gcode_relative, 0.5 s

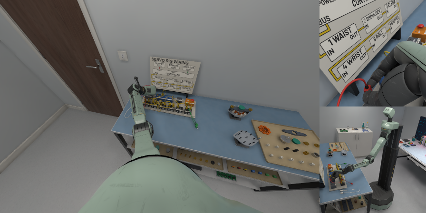R 885 -30 105, 69 -2 -72, -7 -100 -4, 1, tips 20 43 148, 22 71 151, 8 54 76, -13 52 68. Base. Head -8 50. Camera 107 -10 777, 64 -9 -76, -13 -99 0

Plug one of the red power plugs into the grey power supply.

G91 G1 X0.6 Y0.0 Z0.0 A0.0 B0.0 C0.0 S0.0
M100 (thumb) -0.9 -12.0 5.9
M100 (index) -3.0 10.7 4.9
M100 (middle) 0.0 0.0 -0.9
